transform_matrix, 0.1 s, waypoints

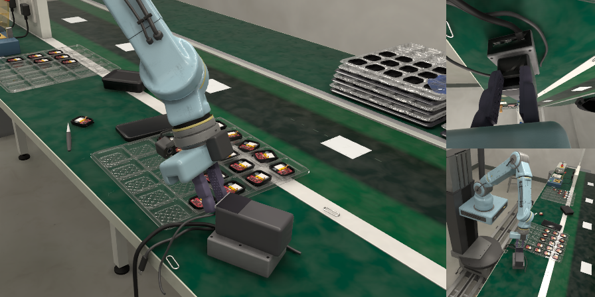R 504 -327 75, 12 -40 -91, 94 35 -3, 22. Camera 120 -815 484, 55 69 -47, 79 -62 2
matrix: -0.326 0.938 0.121 0.504 0.849 0.347 -0.400 -0.327 -0.417 -0.028 -0.909 0.075; gripper: 0.022

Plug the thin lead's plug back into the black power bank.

matrix: -0.322 0.939 0.124 0.504 0.847 0.344 -0.405 -0.327 -0.423 -0.026 -0.906 0.075; gripper: 0.012
